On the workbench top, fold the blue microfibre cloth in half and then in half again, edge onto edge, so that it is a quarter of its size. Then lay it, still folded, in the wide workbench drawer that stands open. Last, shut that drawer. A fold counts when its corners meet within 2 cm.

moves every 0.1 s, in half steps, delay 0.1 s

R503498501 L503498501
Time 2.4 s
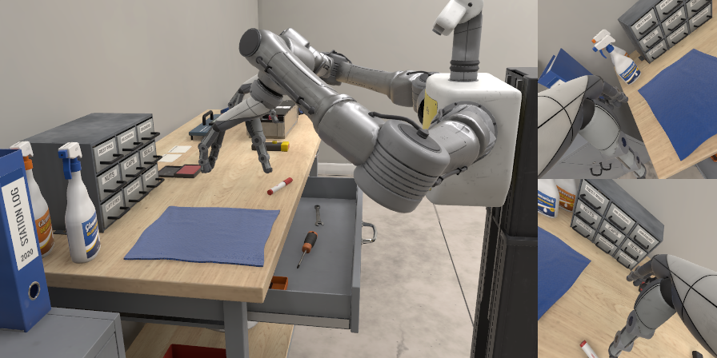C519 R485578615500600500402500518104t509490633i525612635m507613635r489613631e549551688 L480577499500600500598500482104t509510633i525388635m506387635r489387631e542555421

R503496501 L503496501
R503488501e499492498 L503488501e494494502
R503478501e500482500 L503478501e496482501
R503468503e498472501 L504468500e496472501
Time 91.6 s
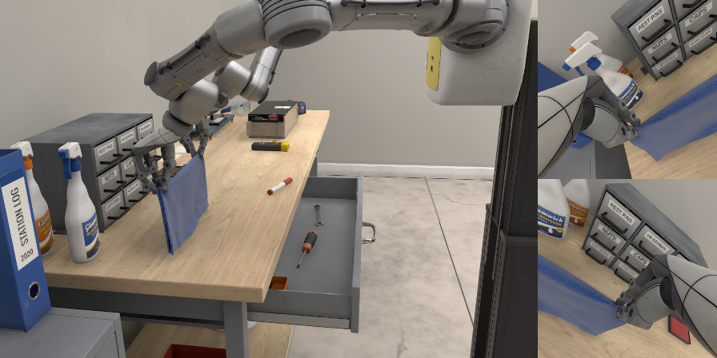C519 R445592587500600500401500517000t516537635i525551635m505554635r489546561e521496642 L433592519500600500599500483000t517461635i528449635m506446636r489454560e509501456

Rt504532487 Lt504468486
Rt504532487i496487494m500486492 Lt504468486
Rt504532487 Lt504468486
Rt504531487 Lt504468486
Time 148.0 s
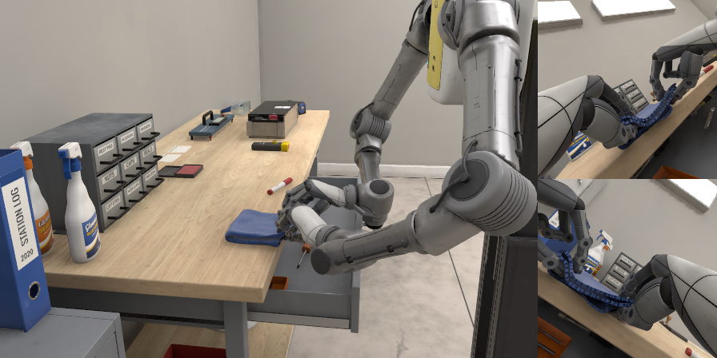C519 R508629558421561502439421502005t517538633i525560635m506560634r489545563e574591639 L504629530449562560540579453002t517457633i526439635m507439634r489455561e577569429

Rt500504499 Lt500491497r500498499
R503498501t500504499 Lt500492497
Rt500504499 Lt500493498m500504499
Rt500504499 Lt500494498i499505499m500503499
Rt500504499 Lt500494498
Rt500504499 Lt500495499
Rt500504499i500497499 Lt500497499i499504499m500502499r500501501
R499490503t500504499 L501490502t500498499i499503499r500501502
R497480503499500498500t500504499 L497480503t500498500m500501500r500502503
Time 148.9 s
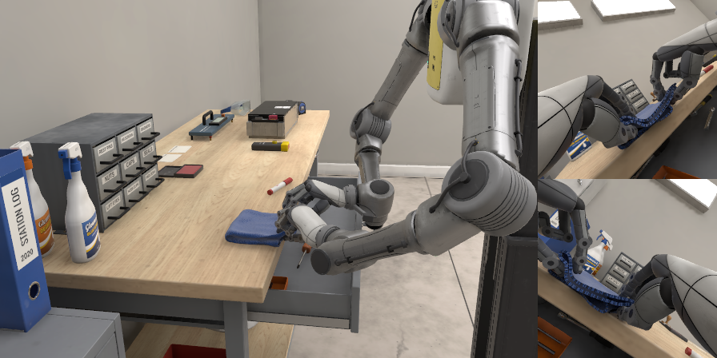C519 R508629558421561502439421502005t517539633i526559635m506560634r489545563e574591639 L504629530449562560540579453003t517459634i526440636m507439635r489454561e577569429

R493470503500502496500t500504499 L493472505497498499500t500499500i500502499r500502504
R488466502500502496500t500504499 L489466506497498497500r500501504
R484464504500502494500t500504499e479488508 L487464505494498496500r500501504
R482466504499502492500t500504499 L484466504493496494500t500499500
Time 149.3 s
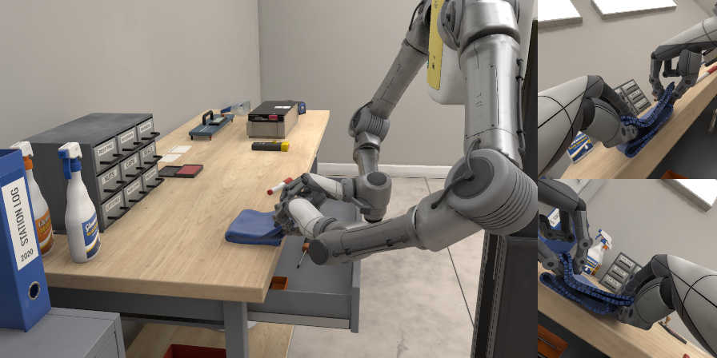C519 R506623558423564503436423502004t517539634i526559635m506560634r489545563e572590641 L502623531449564558542577452003t517459634i526440635m507439635r489455565e577567427

R485472506499502492500t500504499 L485470506493496494500r500501503
R489478504500500494500t500504499 L489476506494498496500
R496486501t500504499 L495484504t500499500
R501492502t500504499 Lr500500501
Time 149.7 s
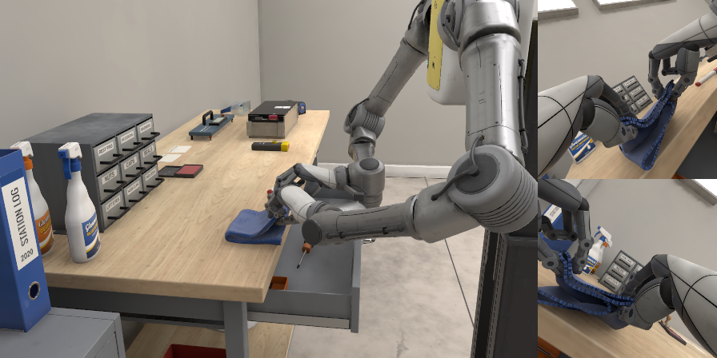C519 R502618559427568503432427503004t517539634i526559635m506560634r489545563e570588642 L499618531451568554546573449004t517460635i526440635m507439635r489456569e577566426

Rt500504499
R503498501t500504499m500498500 Lr500500501
Rt500504499
hold
Rt500505499m500498499 Li500501500
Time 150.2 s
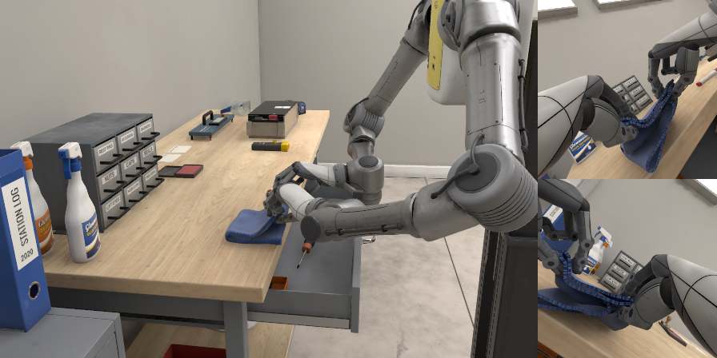C519 R502618559427568503432427503004t517538634i526559635m506559635r489545563e570588642 L499618531451568554546573449004t517460635i526440635m507439635r489456570e577566426

R504502500t500504499 L504502500
R509508501499500503500t500504499 L509508501503500503500
R513516500500500506500t500503499r500500501 L513516500506502504500
R515522501500498511500t500503499 L515522499507504506500
R515524501500498511500r500499502 L514522497507504506500
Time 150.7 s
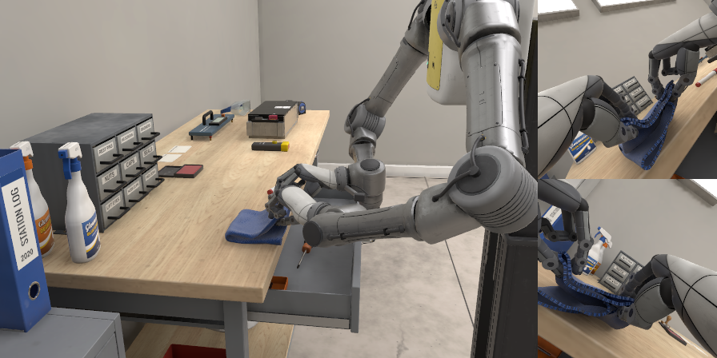C519 R504620559425566503434425503004t517538634i526559635m506559635r489545563e571589641 L500620531450566557544575451004t517460635i526440636m507439635r489456570e578567427

R513520501501498508500 L515520499507504506500
R511514500 L511514500
R506506500501500502500
hold
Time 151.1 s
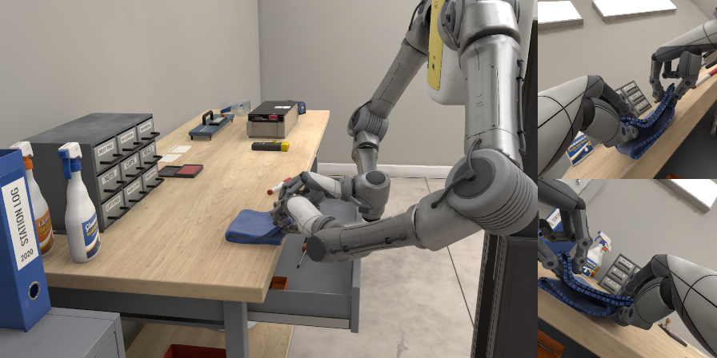C519 R506624558421562502438421502004t517538634i526559635m506559635r489545565e573590640 L502624531449562560540579453004t517460635i526440636m507439635r489456570e578568428

hold
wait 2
L500498500
hold
Lr500500501
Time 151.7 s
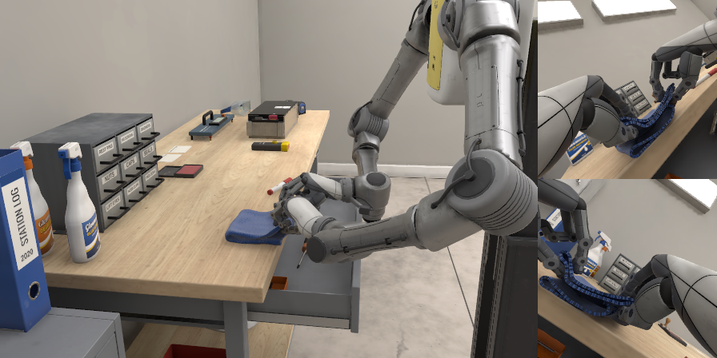C519 R506624558421562503438421502004t517538634i526559635m506559635r489545565e573590640 L502624530449562560540579453004t517460635i526440636m507439635r489456570e577568428

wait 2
Ri499499500m500499500
Rt499500500i500502500m500502500r500500503
Rt499497500i500507500m501507500r500499505
Rt499495500i500508500m500508500r500499506
hold
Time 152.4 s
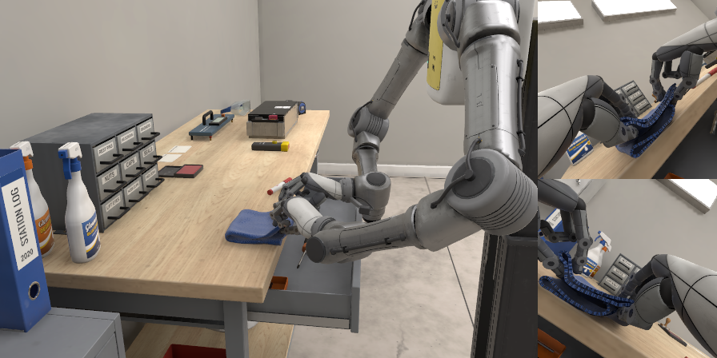C519 R506624558421562503438421502010t516537634i526563635m507563635r489544568e573590640 L502624530449562560540579453004t517460635i526440636m507439635r489456571e578568428

hold
R505496502m500501500
hold
R504496500
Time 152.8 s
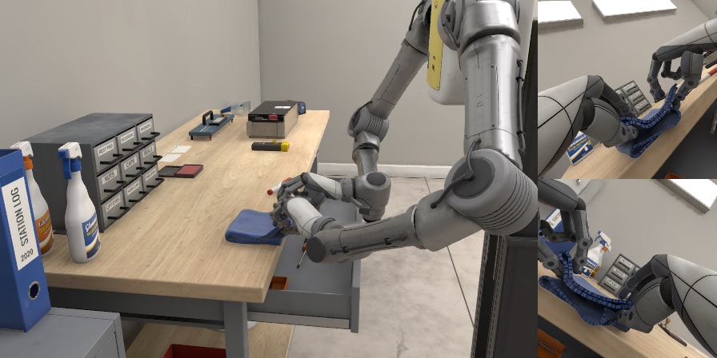C519 R506624558421562503438421502018t516533634i526568635m506568635r489543571e573590640 L502624530449562560540579453004t517460635i526440636m507439635r489456571e578568428

R504496500
R504496500
R505496502
R505496502
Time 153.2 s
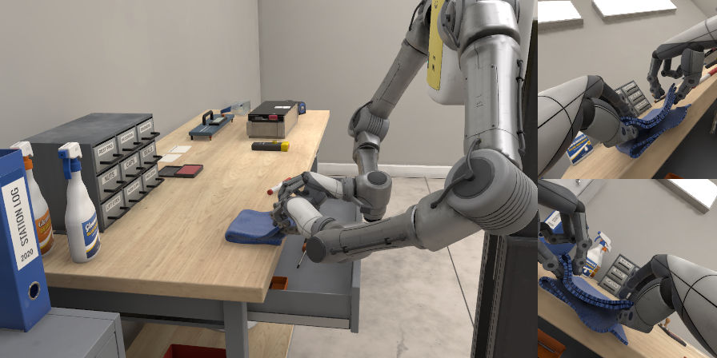C519 R506624558421562503438421502018t516533634i526568635m506568635r489543571e573591640 L502624530449562560540579453004t517460635i526440636m507439635r489456571e578568428

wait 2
Ri500499500m500499500
R500496500t501503500i500495500m500496500
Re491494499
R501496502i500495500m500496500
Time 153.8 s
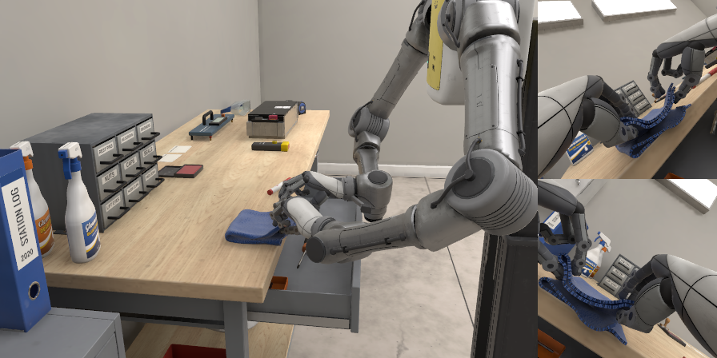C519 R507623558421562503438421502015t516535634i526565636m506566635r489543571e573590640 L502624530449562560540579453004t517460635i526440636m507439635r489456571e578568428

Rt500503501i500497500m500496500
R501498502
Rt501503500
Rt500505498i500496499m500498499
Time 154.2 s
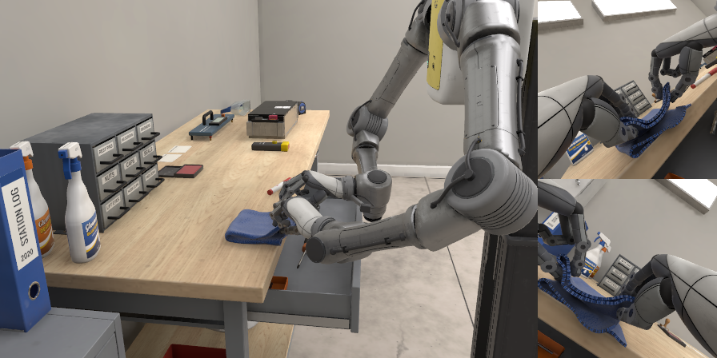C519 R506623558421562503438421502007t516538635i526561636m506561635r489543571e572590640 L502624530449562560540579453004t517460635i526440636m507439635r489456571e577568428

Rt501510497i499493498m500495498r500500497
Rt501510497i499493498m500494498
Rt501509497r500500497
Rt500508498r500500497
